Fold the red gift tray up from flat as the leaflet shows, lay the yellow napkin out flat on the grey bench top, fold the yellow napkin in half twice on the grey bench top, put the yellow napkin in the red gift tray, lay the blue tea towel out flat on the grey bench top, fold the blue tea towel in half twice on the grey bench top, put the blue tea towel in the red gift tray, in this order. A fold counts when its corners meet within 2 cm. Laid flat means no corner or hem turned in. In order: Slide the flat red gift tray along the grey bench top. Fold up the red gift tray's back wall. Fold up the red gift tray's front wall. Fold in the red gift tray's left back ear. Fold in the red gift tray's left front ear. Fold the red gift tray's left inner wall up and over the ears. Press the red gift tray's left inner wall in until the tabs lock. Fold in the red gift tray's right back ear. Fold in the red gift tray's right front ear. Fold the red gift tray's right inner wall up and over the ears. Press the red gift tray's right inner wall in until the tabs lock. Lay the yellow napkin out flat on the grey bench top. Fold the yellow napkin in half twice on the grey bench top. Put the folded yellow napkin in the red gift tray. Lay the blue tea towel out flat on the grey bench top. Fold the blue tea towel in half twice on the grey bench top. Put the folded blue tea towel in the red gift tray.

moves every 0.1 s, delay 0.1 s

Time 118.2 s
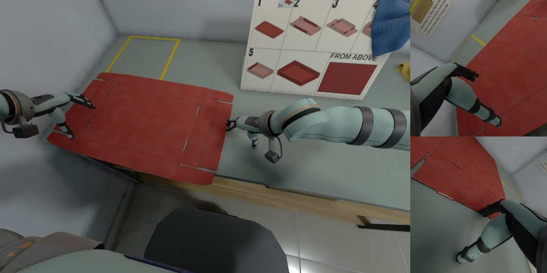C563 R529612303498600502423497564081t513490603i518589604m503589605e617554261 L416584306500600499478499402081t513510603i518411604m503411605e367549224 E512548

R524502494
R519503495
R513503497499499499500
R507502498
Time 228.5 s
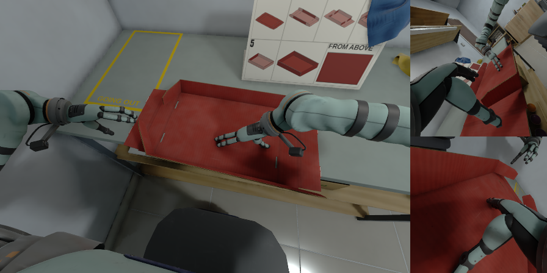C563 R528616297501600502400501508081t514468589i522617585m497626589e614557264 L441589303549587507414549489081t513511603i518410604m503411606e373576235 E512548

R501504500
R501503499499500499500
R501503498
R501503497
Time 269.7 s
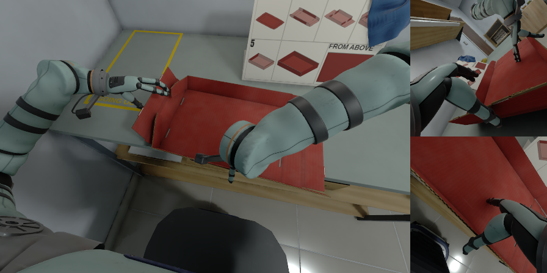C563 R515608277491593463524538589081t510505606i521617586m504630584e581527284 L462586321550586507414551489081t513511603i518410604m503411606e380578261 E512548

Rt502497500m499484514
Rt503499500
Rt503501500
Rt503501500
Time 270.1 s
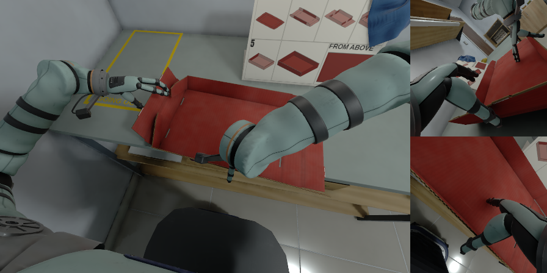C563 R515608277491593464524537590081t514503606i521617586m503628586e581526284 L462586321550586507414551489081t513511603i518410604m503411606e380578261 E512548

Rm501487512
Rt502502501m501488512
Rt502492499m501489511
Rt503495499m501488512
Rt507496499m501495506
Rt501513501m500499502
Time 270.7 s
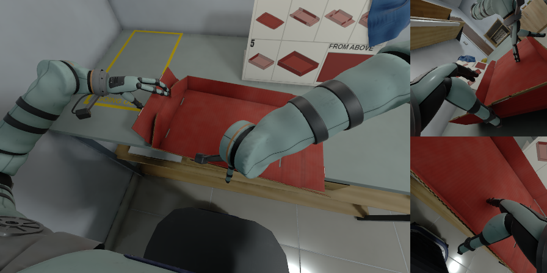C563 R515608277491593464525537590081t516499606i521617586m504628586e581526284 L462586321550586507414551489081t513511603i518410604m503411606e380578261 E512548

Rt498527502m500496504
R501504498t496525501m500496504
Rt501522500m500496504
Rt503513499m500493507
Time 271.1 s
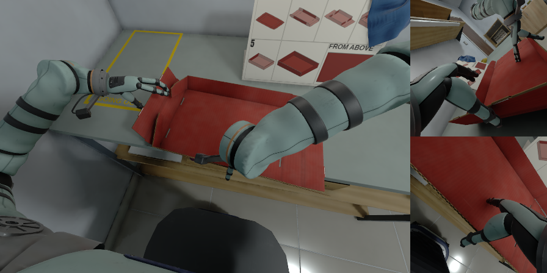C563 R515608277491593463524538589081t516514607i521617586m503630584e581527284 L462586321550586507414551489081t513511603i518410604m503411606e380578261 E512548

Rt502509499m501489511
Rt501507499m501484515
Rt500508499
Rt500509498m501484514
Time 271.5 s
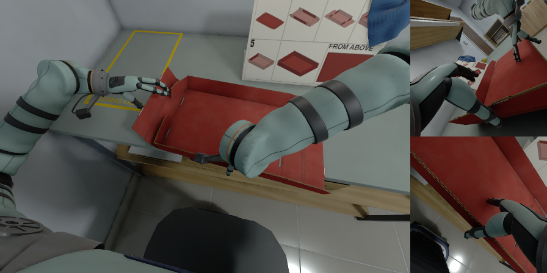C563 R515608277491593463524538589081t518526607i521617586m503630585e581527284 L462586321550586507414551489081t513511603i518410604m503411606e380578261 E512548

hold
hold
hold
L504499501500502500500
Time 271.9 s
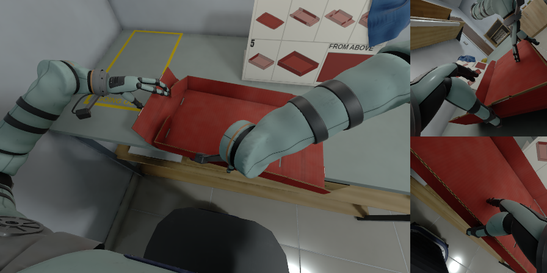C563 R515608277491593464525537590079t518531605i521617586m503628586e581526284 L462586321550586507414551489081t513511603i518410604m503411606e380578261 E512548

L507501502500504500500
L508502502500504500500
L508500501501504500500
L511496499
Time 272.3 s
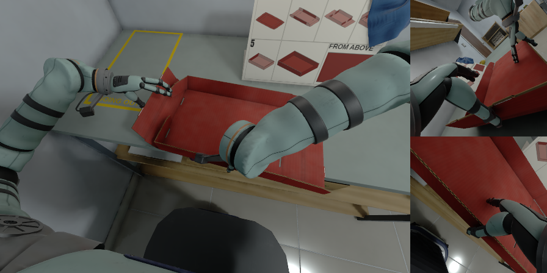C563 R515608277491593464525537590077t518533605i521617586m504628586e581526284 L464587322551586505414551493081t513511603i518410604m503411606e382579264 E512548

Rt497502500m500494506 L514492497
Rm500491509 L515491495500500500500
Rt500501499m500488511 L516492495
Rt496502499m499486513 L516493495
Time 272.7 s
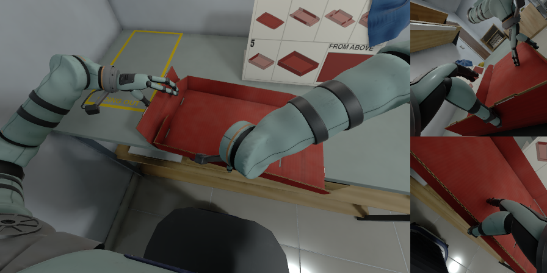C563 R515608277491593464525537590076t515534605i521617586m504628586e580526284 L469585321551586504414551495081t513511603i518410604m503411606e383578267 E512548

Rm499484514 L517494495
L516496495
L515497495
L514498495t500498501
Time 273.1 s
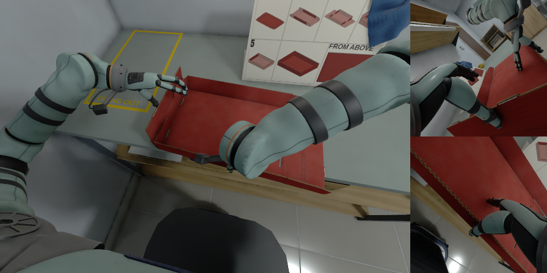C563 R515608277492593464525537590077t512534605i521617586m503628586e580526284 L477583319551586504414551495081t513512603i518410604m503411606e385578270 E512548

L514499495
L512499496t500497501
L510498497t501495502
L509500497
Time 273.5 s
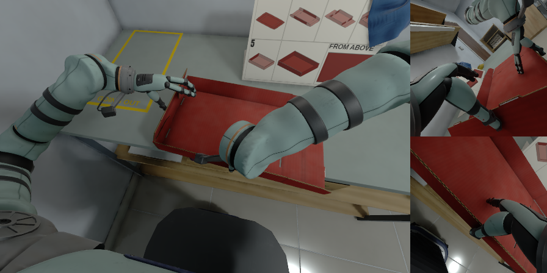C563 R515608277492593464525537590075t512535605i521617586m503628587e581526284 L482583317551586504414551495081t511515602i518410604m503411606e387578272 E512548

L509502497t502492503
Rm501495505 L509503497t503491503
Rm502492508 L508504497t504489504
Rm503489510 L507505497t504488504
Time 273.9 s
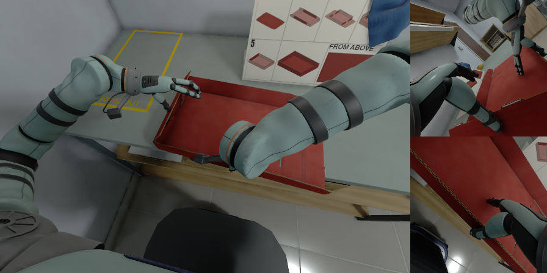C563 R515608277492593464525537590075t512536604i521617586m503628586e581526284 L485584316550586504414550496081t510516601i518410604m503411606e388580273 E512548

Rm503485513 L507505498t505488504
Rm503484514 L507506498t505487504
R501499500500500500500m503484514 L501499500500500500500t506487504
Rm503483514 L499496500t506487504
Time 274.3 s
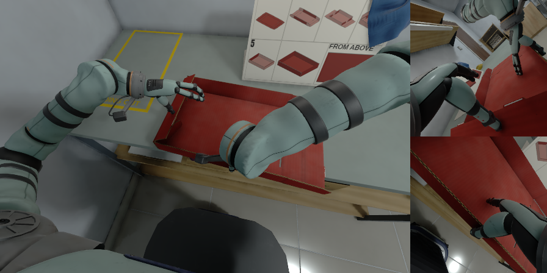C563 R515608278492593465525536590074t511536604i521617586m504627588e580525284 L486586315550586504414550496081t511512602i518410604m503411606e389580274 E512548

Rm501484511
Rm500488508
Rm499491506 Lt504493502
Rm498495504 Lt503495501
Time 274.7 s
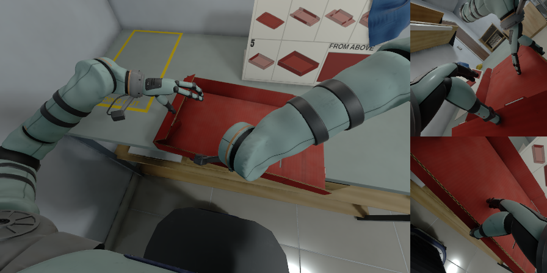C563 R515607278492594467525534590072t511534605i521617586m505621593e579525283 L486585315550587504413550496081t514507604i518410604m503411606e388580273 E512548

Rm498500501
Rm498503498 Lt502497501
Rm498505496 L503502498t502498501
Rm498506494 L505505497499499499500t502499500
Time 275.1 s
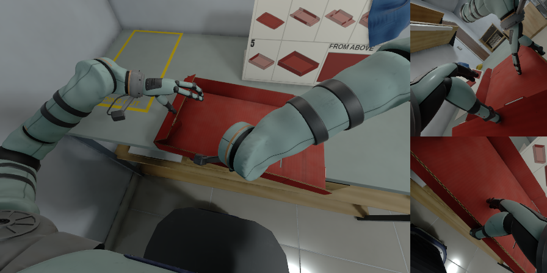C563 R515607277492594466525535590073t511535604i521617586m503623592e580525284 L486585315550587504414550496081t513506605i518410604m503411606e389580273 E512548

Rm500506494 L506507498t503500500
Rm502504495 L505508498t503501500
R501499499500500500500m504502497 L500498499500500500500t503501500
Rm505504494 Lt503502499
